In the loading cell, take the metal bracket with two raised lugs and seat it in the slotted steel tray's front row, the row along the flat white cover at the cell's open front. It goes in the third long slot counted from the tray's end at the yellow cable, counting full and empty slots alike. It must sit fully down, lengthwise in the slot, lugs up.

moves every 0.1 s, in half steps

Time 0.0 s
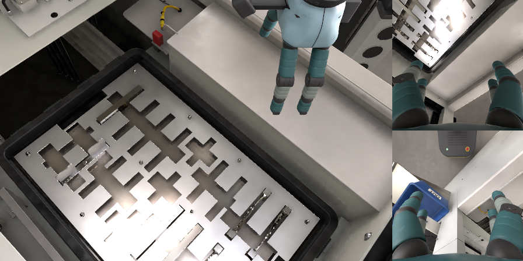C565 R531596434500600500503500400112t519434631i519566631m481566631r481434631e532545510 L536593320500600500497500600112t519566631i519434631m481434631r481566631e603500323

R503500503 L503498503
Le507518486
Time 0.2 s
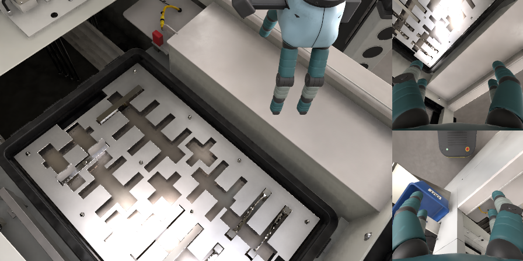C565 R531596434500600500503500400112t519434631i519566631m481566631r481434631e532545510 L536593320500600500497500600112t519566631i519434631m481434631r481566631e603500323

Le520542471
Le529568457
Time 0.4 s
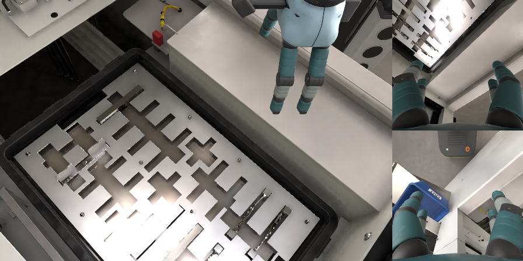C565 R531596434500600500503500400112t519434631i519566631m481566631r481434631e532545510 L536593320500600500497500600112t519566631i519434631m481434631r481566631e605502322

Le533584452
Le530590454
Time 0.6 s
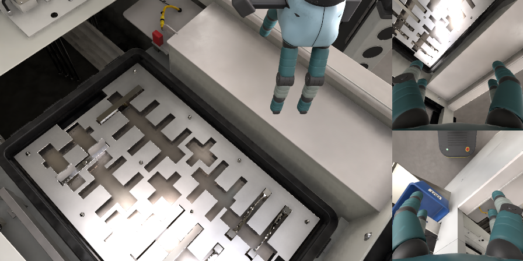C565 R530596434500600500503500400112t519434631i519566631m481566631r481434631e532545510 L536593320500600500497500600112t519566631i519434631m481434631r481566631e607508318

L506498500
L509498495
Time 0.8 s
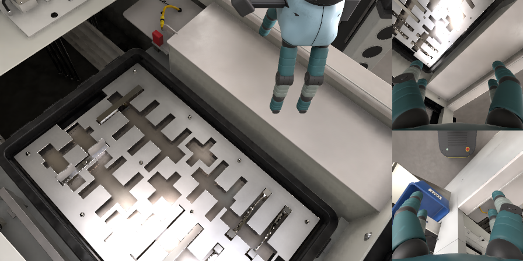C565 R531596434500600500503500400112t519434631i519566631m481566631r481434631e532545510 L537593320500600500497500600112t519566631i519434631m481434631r481566631e608507318

hold
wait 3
L500500503
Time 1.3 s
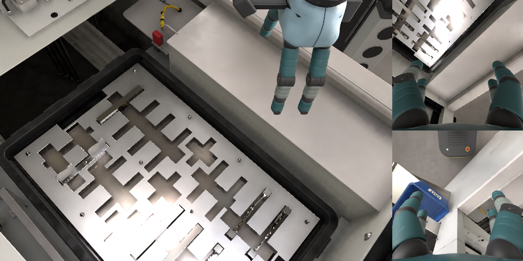C565 R531596434500600500503500400112t519434631i519566631m481566631r481434631e532545510 L537593320500600500497500600112t519566631i519434631m481434631r481566631e608507318

L488502507497502500500
L466506518496502501500
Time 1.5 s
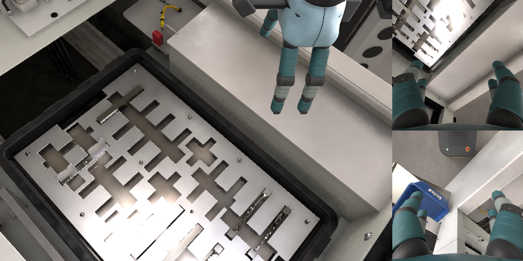C565 R531596434500600500503500400112t519434631i519566631m481566631r481434631e532545510 L537593320500600500497500600112t519566631i519434631m481434631r481566631e607508318

L442512530494500502500e445544475
R500500503 L424516543494496505500e436564470
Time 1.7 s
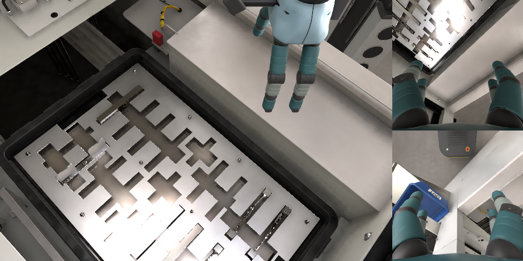C565 R531596433500600500503500400112t519434631i519566631m481566631r481434631e532545510 L534594321500600499498501600112t519566631i519434631m481434631r481566631e603510317

L417518544496490508500e437576469
L423518536497482513500e447584471
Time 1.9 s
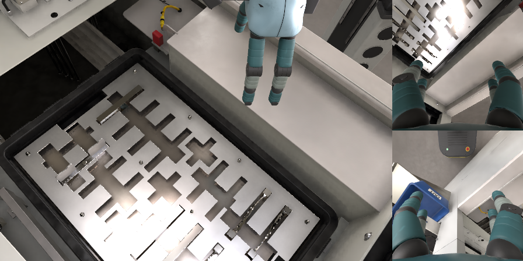C565 R531596434500600500503500400112t519434631i519566631m481566631r481434631e532545510 L526595325499600497497503600112t519566631i519434631m481434631r481566631e598515314

L437514521499476514500e459582477
L455510509500474513500e479570481
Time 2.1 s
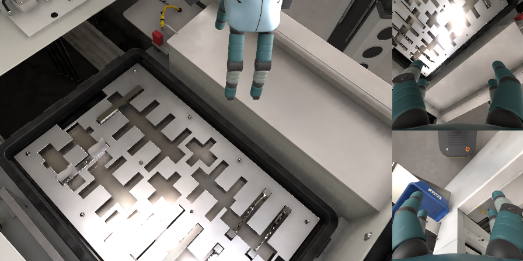C565 R531596434500600500503500400112t519434631i519566631m481566631r481434631e532544510 L519597327496600496491504600112t519566631i519434631m481434631r481566631e594522312

L474504501501480510500e488550489
Le495528494
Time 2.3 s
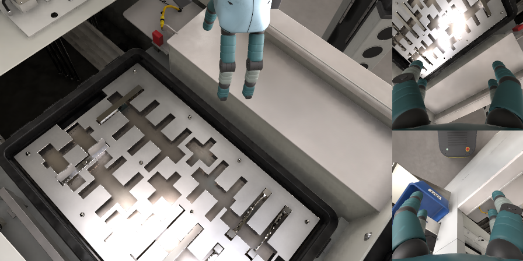C565 R531596434500600500503500400112t519434631i519566631m481566631r481434631e532544510 L517598327494600496484503599112t519566631i519434631m481434631r481566631e593527311

L496500501
hold
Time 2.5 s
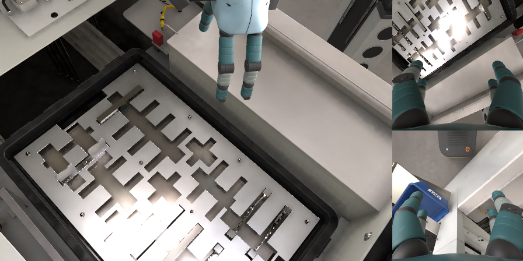C565 R531596433500600500503500400112t519434631i519566631m481566631r481434631e532544510 L516598327493600496482503598112t519566631i519434631m481434631r481566631e593528310

hold
hold
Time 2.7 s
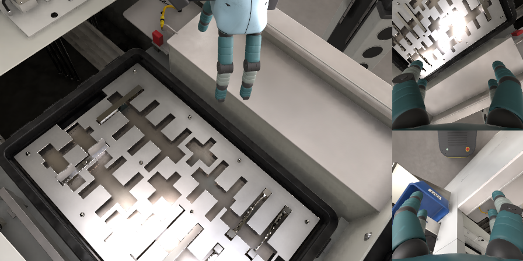C565 R531596434500600500503500400112t519434631i519566631m481566631r481434631e532544510 L516598327493600496482503598112t519566631i519434631m481434631r481566631e593528310

hold
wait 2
L507496505
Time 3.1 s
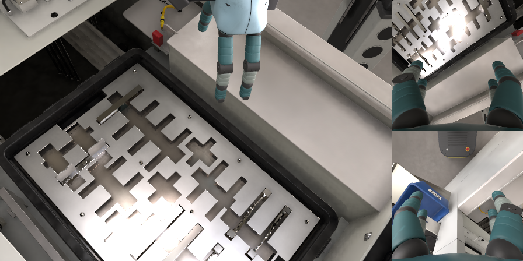C565 R531596434500600500503500400112t519434631i519566631m481566631r481434631e532544510 L516598327493600496482503598112t519566631i519434631m481434631r481566631e593528310

hold
L507496505
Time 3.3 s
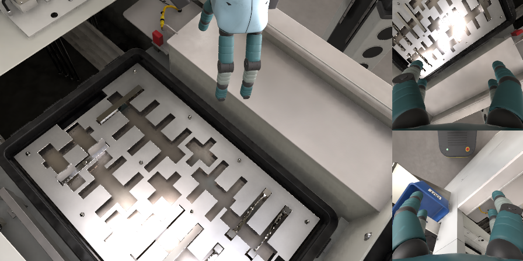C565 R531596434500600500503500400112t519434631i519566631m481566631r481434631e532544510 L516598327493600496482503598112t519566631i519434631m481434631r481566631e593528310

hold
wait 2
L502498499500498500500
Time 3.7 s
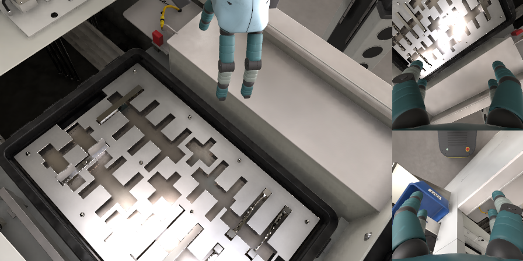C565 R531596434500600500503500400112t519434631i519566631m481566631r481434631e532544510 L516598327493600496482503598112t519566631i519434631m481434631r481566631e593529310

L497498484501494504500
L487498459501484510500
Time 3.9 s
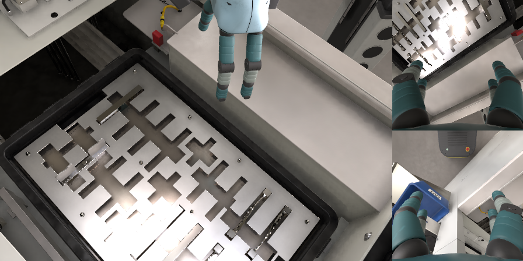C565 R531596434500600500503500400112t519434631i519566631m481566631r481434631e532544510 L516598327492600496481503598112t519566631i519434631m481434631r481566631e593529310

L475500427501470517500e518550490
L464508395502458524500
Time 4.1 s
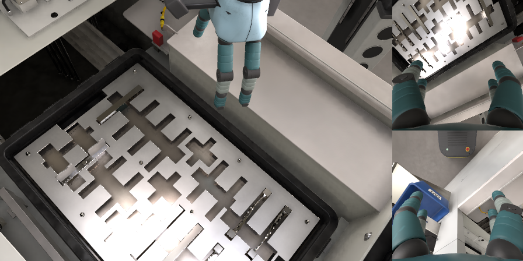C565 R531596434500600500503500400112t519434631i519566631m481566631r481434631e532544510 L514597322489599496475501597112t519566631i519434631m481434631r481566631e595532310

L459524373505446527500
L454548364506440529500
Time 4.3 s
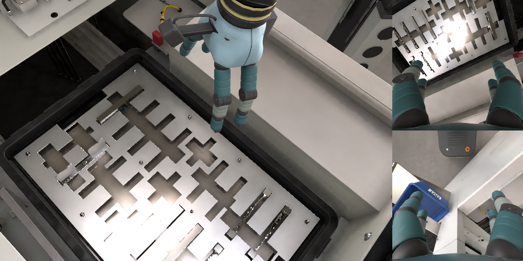C565 R531596434500600500503500400112t519434631i519566631m481566631r481434631e532544510 L510599312482598496463497593112t519566631i519434631m481434631r481566631e596538309

L449574373506438523500
Re500500500 L437598399507440518500e453450513
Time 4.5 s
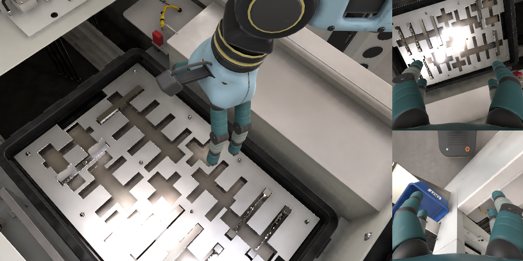C565 R531596433500600500503500400112t519434631i519566631m481566631r481434631e532546510 L507604301477597495448492585112t519566631i519434631m481434631r481566631e596540309

L413610440506448513500
L387618490503456510500
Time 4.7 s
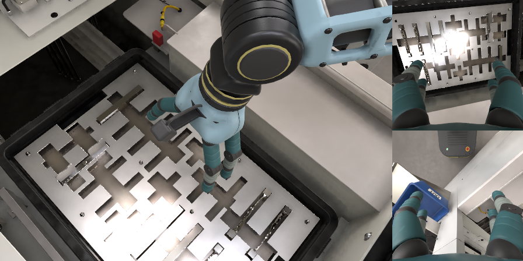C565 R531596433500600500503500400112t519434631i519566631m481566631r481434631e532545510 L502610294474596493436489576112t519566631i519434631m481434631r481566631e588534310

L365616535500468506500e296492590
L352582572493480504500e264472666
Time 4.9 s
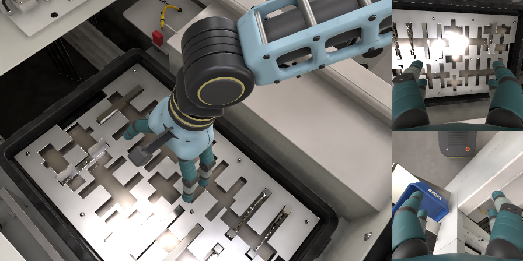C565 R531596434500600500503500400112t519434631i519566631m481566631r481434631e532545510 L492620294475596491428488568112t519566631i519434631m481434631r481566631e572532316

L347540592484492503500e298464682
L347492592474498506500
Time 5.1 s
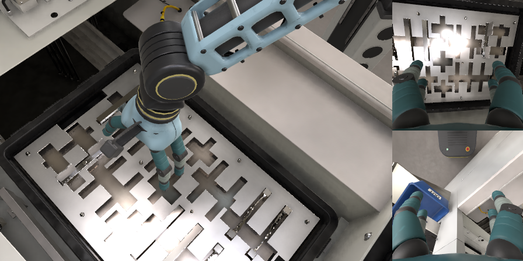C565 R531596433500600500503500400112t519434631i519566631m481566631r481434631e532545510 L485627299477597491426488566112t519566631i519434631m481434631r481566631e555530328

L353452586468502509500
L381444576470502504500
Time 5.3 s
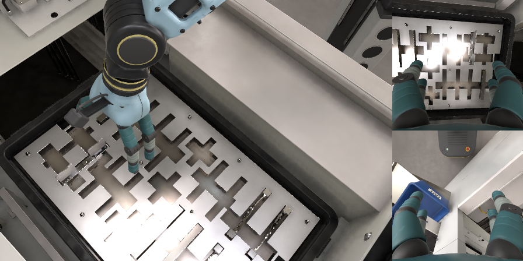C565 R531596434500600500503500400112t519434631i519566631m481566631r481434631e532547510 L472625306474595483426492567112t519566631i519434631m481434631r481566631e547532338

L411448556476502502500
L439460533482500500500
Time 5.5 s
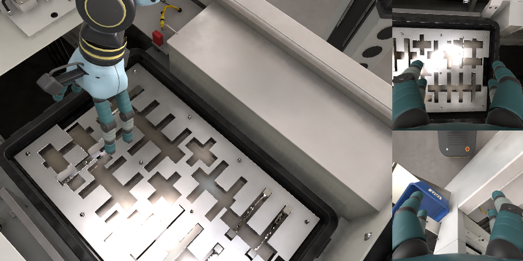C565 R531596434500600500503500400112t519434631i519566631m481566631r481434631e532550510 L462620313471592475427496569112t519566631i519434631m481434631r481566631e546536341

L463476518
hold
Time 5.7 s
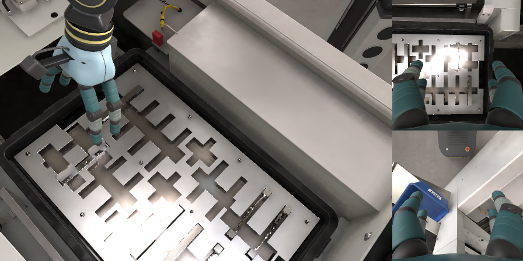C565 R531596433500600500503500400112t519434631i519566631m481566631r481434631e532553509 L458617315471591471427498569112t519566631i519434631m481434631r481566631e546540341

Re501432507
Re501422510
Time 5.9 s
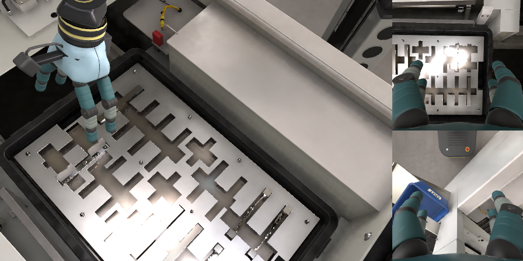C565 R531596433500600500503500400112t519434631i519566631m481566631r481434631e532553509 L457617315472591471427500568112t519566631i519434631m481434631r481566631e546545342

Re498430510 L504496502
Re488472505
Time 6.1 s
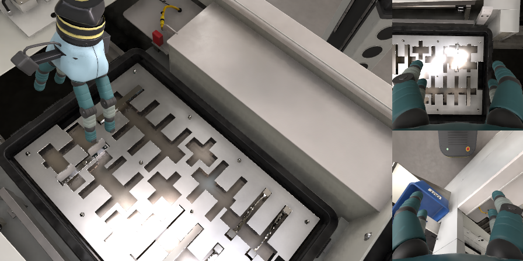C565 R531596433500600500503500400112t519434631i519566631m481566631r481434631e534546510 L457617315472591471427500568112t519566631i519434631m481434631r481566631e546545342

Re484490503
Re481494503
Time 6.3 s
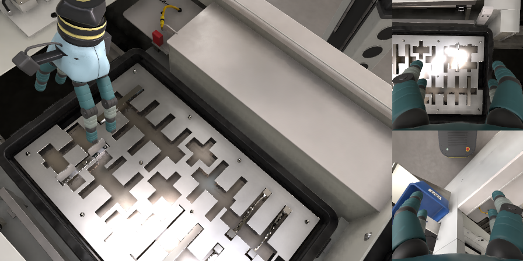C565 R531596434500600500503500400112t519434631i519566631m481566631r481434631e534545510 L457616315472591471427500568112t519566631i519434631m481434631r481566631e546545342

Re481496503
Re481496503
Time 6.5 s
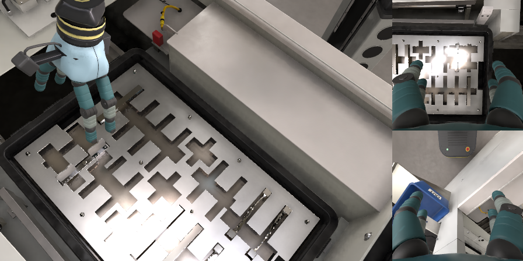C565 R531596434500600500503500400112t519434631i519566631m481566631r481434631e534545510 L457617315472591471427500568112t519566631i519434631m481434631r481566631e546545342

Re480496501
Re480496501
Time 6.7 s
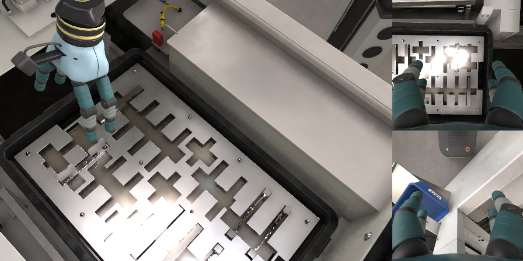C565 R531596434500600500503500400112t519434631i519566631m481566631r481434631e534545510 L457617315472591471427500568112t519566631i519434631m481434631r481566631e546545342

Re480496501
R503502503 L503500503
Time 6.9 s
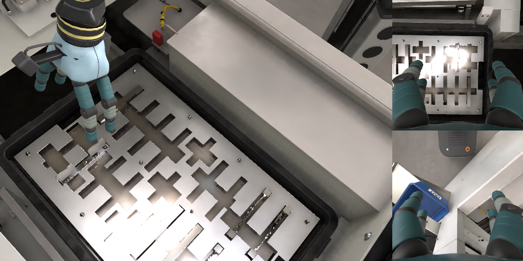C565 R531596434500600500503500400112t519434631i519566631m481566631r481434631e534545510 L457617315472591471427500568112t519566631i519434631m481434631r481566631e546545342

R503512503e500514500 L503510503e495518504
R503528503e500530500 L503526503e497534503
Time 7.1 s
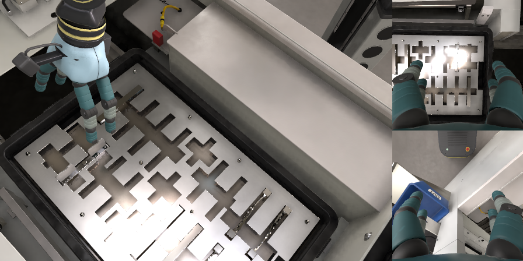C565 R531597434500600500503500400112t519434631i519566631m481566631r481434631e534545510 L457618315472591471427500568112t519566631i519434631m481434631r481566631e546546342

R503546503e499548498 L504546502e497550503
R501562502e499560498 L504562502e497558503
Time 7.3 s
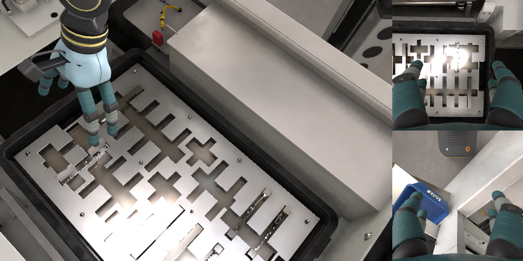C565 R531601434500600500503500400112t519434631i519566631m481566631r481434631e534548510 L457622315472591471427500568112t519566631i519434631m481434631r481566631e546549342

R501568502e497566500 L503568503e497564503
R501568502e499566498 L503566503e497566503
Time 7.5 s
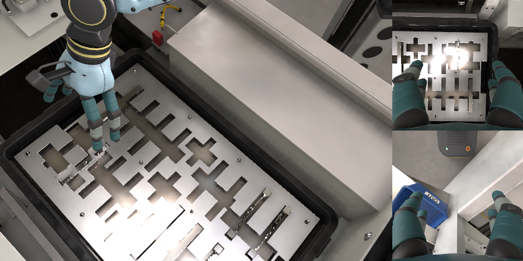C565 R531606434500600500503500400112t519434631i519566631m481566631r481434631e534553510 L457627315472591471427500568112t519566631i519434631m481434631r481566631e546554342

R503564503e500566500 L503562503e497566503
R503564503e500566500 L503560503e497566503
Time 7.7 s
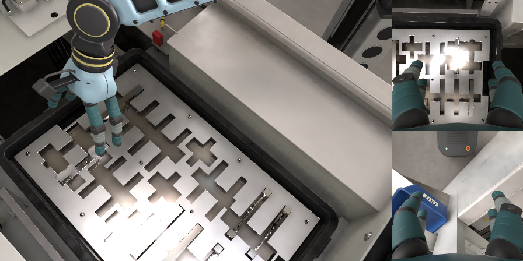C565 R531611434500600500503500400112t519434631i519566631m481566631r481434631e534558510 L457632315472591471427500568112t519566631i519434631m481434631r481566631e546558342

R503562503e500564500 L503560503e497566503
R503562503e499564498 L503560503e497566503
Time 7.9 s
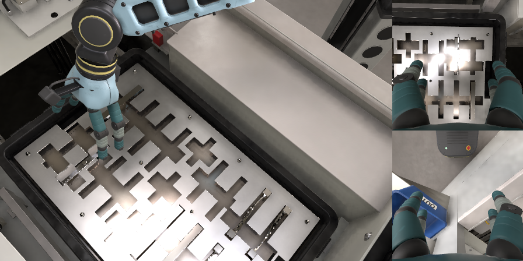C565 R531617434500600500503500400112t519434631i519566631m481566631r481434631e534564510 L457637315472591471427500568112t519566631i519434631m481434631r481566631e546563342

R503556503e500562500 L501554502e497566503
R503542503e502552499 L501542502e497560503
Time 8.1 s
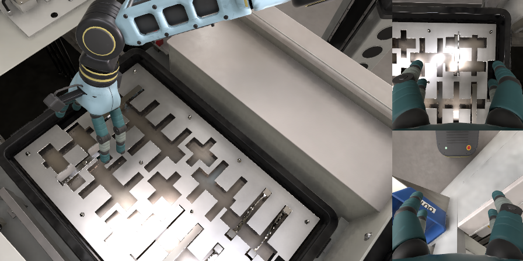C565 R531620434500600500503500400112t519434631i519566631m481566631r481434631e534568510 L457641315472591471427500568112t519566631i519434631m481434631r481566631e546568342

R501524502
hold
